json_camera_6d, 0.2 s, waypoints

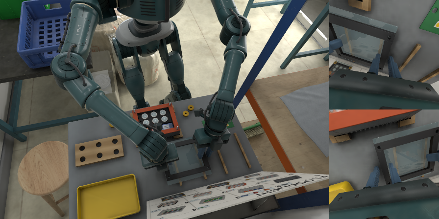R -1 189 715, 15 45 88, 96 -28 -2, 28. L 144 161 733, -11 75 65, 95 -11 29, 23. Base. Camera 738, 3 -50 -86
{"right": {"position": [-0.001, 0.189, 0.715], "rotation": [-0.240, -0.846, 0.476, 0.959, -0.281, -0.017], "gripper": 0.028}, "left": {"position": [0.144, 0.161, 0.733], "rotation": [-0.285, -0.653, 0.702, 0.952, -0.107, 0.287], "gripper": 0.023}, "base": [0.000, 0.000, 0.000]}

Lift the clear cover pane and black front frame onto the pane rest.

{"right": {"position": [0.000, 0.189, 0.715], "rotation": [-0.244, -0.843, 0.479, 0.958, -0.287, -0.018], "gripper": 0.028}, "left": {"position": [0.143, 0.161, 0.733], "rotation": [-0.285, -0.653, 0.702, 0.951, -0.101, 0.292], "gripper": 0.028}, "base": [0.000, 0.000, 0.000]}
